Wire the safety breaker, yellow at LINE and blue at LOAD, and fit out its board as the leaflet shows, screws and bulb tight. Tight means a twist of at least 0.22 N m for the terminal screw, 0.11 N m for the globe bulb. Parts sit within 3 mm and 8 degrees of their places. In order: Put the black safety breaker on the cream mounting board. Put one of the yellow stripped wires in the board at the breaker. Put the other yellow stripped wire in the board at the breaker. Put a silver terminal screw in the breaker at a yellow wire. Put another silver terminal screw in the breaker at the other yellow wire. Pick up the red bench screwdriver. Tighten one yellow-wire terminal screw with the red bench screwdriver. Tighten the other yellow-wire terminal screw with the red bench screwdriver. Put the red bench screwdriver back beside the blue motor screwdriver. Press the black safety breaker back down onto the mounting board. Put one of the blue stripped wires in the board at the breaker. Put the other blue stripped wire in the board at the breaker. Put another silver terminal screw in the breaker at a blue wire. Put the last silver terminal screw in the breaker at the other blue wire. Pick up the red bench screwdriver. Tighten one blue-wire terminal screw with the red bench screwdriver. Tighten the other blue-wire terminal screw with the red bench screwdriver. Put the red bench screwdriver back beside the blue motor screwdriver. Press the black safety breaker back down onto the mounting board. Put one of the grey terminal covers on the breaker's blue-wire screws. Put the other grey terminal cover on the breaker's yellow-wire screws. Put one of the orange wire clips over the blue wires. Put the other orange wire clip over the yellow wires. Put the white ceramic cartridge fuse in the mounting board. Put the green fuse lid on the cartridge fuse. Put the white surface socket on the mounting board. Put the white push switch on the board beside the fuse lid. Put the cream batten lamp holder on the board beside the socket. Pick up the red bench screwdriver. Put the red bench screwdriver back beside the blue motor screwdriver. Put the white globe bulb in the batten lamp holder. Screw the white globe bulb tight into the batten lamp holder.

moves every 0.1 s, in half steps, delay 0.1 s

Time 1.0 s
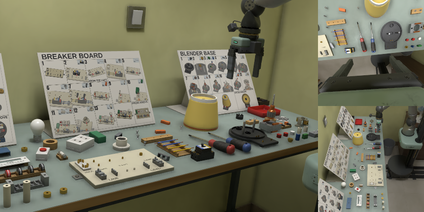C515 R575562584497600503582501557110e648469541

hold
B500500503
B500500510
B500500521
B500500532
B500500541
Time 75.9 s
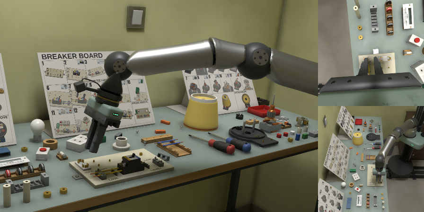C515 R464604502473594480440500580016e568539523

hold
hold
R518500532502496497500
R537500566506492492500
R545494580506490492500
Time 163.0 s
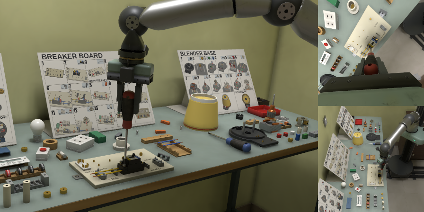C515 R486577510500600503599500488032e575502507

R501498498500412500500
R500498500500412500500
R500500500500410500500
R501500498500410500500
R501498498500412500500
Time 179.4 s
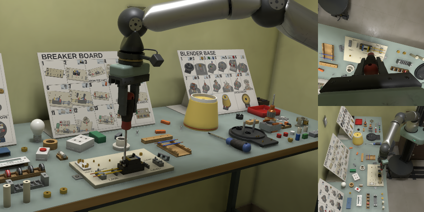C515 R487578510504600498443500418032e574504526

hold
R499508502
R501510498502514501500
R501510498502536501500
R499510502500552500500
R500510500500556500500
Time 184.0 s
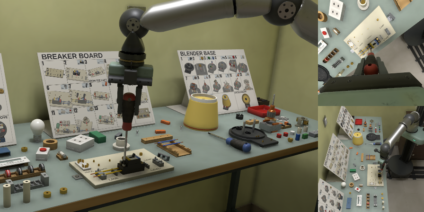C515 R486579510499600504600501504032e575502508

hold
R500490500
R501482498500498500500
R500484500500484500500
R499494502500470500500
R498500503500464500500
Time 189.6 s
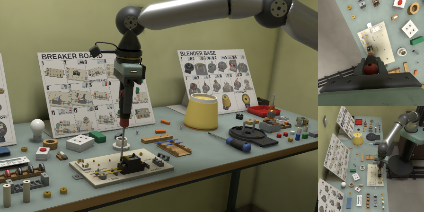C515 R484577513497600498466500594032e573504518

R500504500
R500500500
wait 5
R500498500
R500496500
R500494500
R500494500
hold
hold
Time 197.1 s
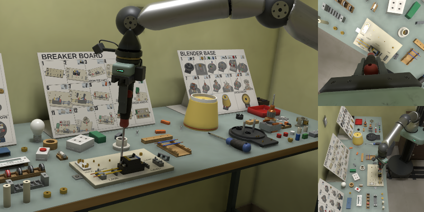C515 R484577513496600501527500596032e574504515

R500506500500516500500
R500504500500516500500
R500504500500516500500
R500504500500516500500
R500504500500516500500
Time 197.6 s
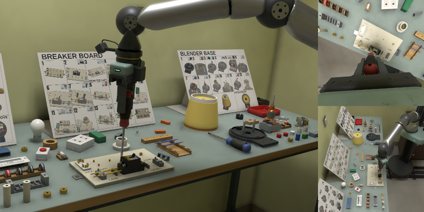C515 R484577513496600501541500591032e574504515

R500506500500516500500
R500504500500516500500
R500504500500516500500
R500504500500516500500
R500506500500516500500
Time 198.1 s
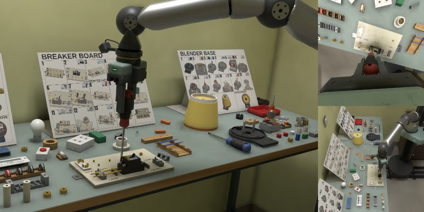C515 R484577513496600502554501584032e574504514

R500504500500516500500
R500504500500516500500
R500504500500516500500
R498504499501516498500
R498504499501518498500
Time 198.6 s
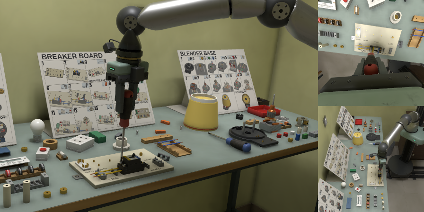C515 R484577513496600502565501576032e574504513

R500504500500518500500
R503504502499516502500
R500500500500494500500
hold
hold
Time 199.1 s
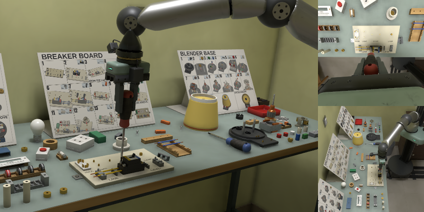C515 R484578513497600502573501568032e574504513

hold
hold
hold
R500502500
R500504500
hold
R500506500
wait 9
R500508500
R500510500
R498510499501508498500
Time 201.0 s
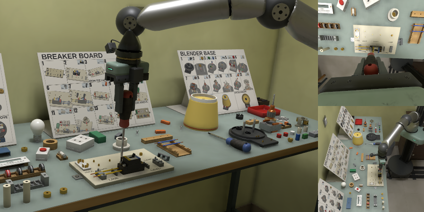C515 R484578513497600502572501570032e574504513

R498510499501522498500
R500510500500534500500
R500510500500536500500
R500510500500536500500
R500510500500538500500
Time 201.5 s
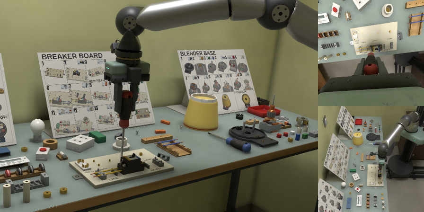C515 R484578513497600503583501556032e573505512

R500510500500538500500
R500510500500536500500
R500510500500536500500
R500510500500538500500
R500510500500538500500
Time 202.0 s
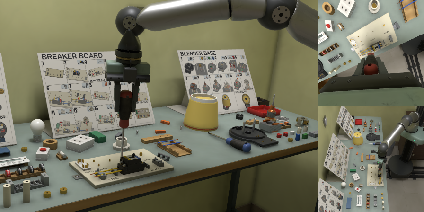C515 R484578514498600504597501524032e574505511

R500510500500536500500
R498510499501536498500
R498510499501538498500
R500510500500538500500
R500510500500536500500
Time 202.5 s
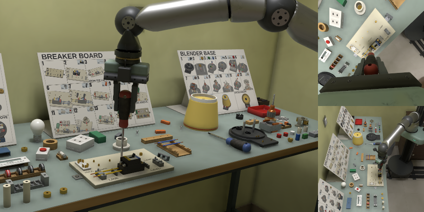C515 R484578514500600504599500486032e573506510

R500510500500536500500
R500510500500538500500
R500510500500538500500
R500510500500538500500
R500512500500538500500
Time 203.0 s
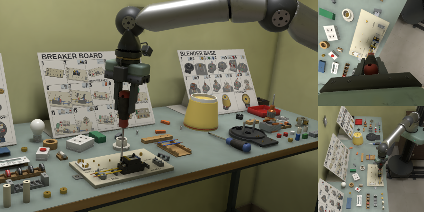C515 R484578514501600503588501453032e573506508

R500510500500536500500
R498510499501536498500
R498510499501538498500
R500510500500538500500
R500510500500536500500
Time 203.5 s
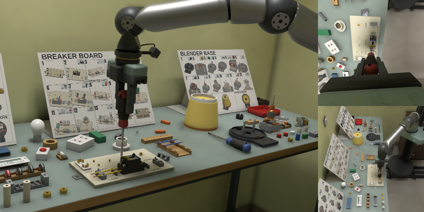C515 R484578514502600503567501425032e573507507

R500510500500536500500
R500510500500538500500
R502504501500528500500
R503498500500508500500
R500496497501494498500
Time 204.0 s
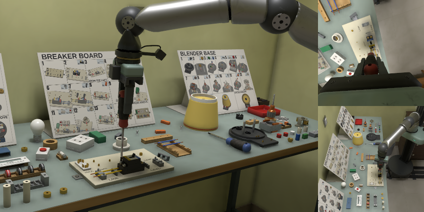C515 R484578514503600502540501408032e573506506

R498496499501490498500
R500498500500494500500
R502496501
R500494500
R500496500
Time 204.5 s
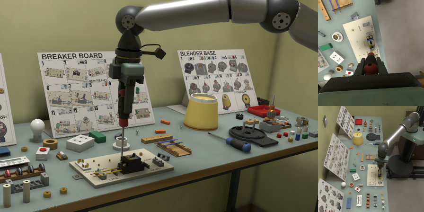C515 R485577514503600502544501410032e574506506

R500496500
hold
hold
hold
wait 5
R498500503498480499500
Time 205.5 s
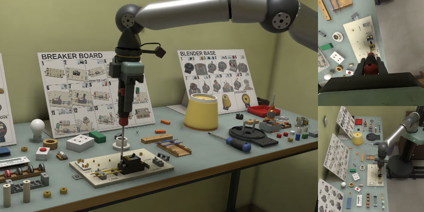C515 R484576514503600502544501410032e574506506

R498500503498444499500
R502500501500420500500
R503498500499412502500
R503498500499410502500
R500500500500410500500
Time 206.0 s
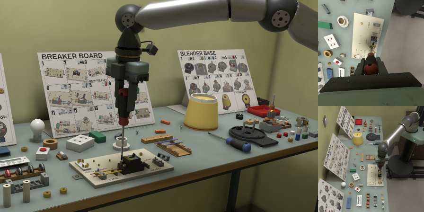C515 R484576514502600503584500445032e574505509

R501500498500412500500
R500500500500412500500
R500498500500412500500
R500498500500412500500
R500498500500410500500
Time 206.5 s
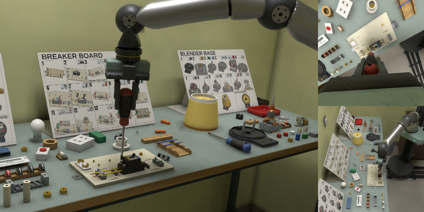C515 R484576514499600503598501519032e574505512

R500500500500410500500
R500500500500412500500
R502500501500412500500
R500500500500410500500
R500500500500410500500
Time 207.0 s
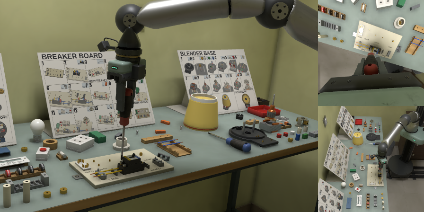C515 R484576513497600501543501590032e574504515

R500500500500412500500
R500500500500412500500
R500500500500410500500
R500500500500412500500
R498498499500412500500
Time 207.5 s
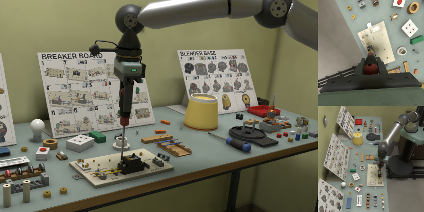C515 R484577513497600498468501595032e573504518

R498500499500410500500
R500500500500410500500
R500500500500412500500
R500500500500412500500
R500500500500412500500
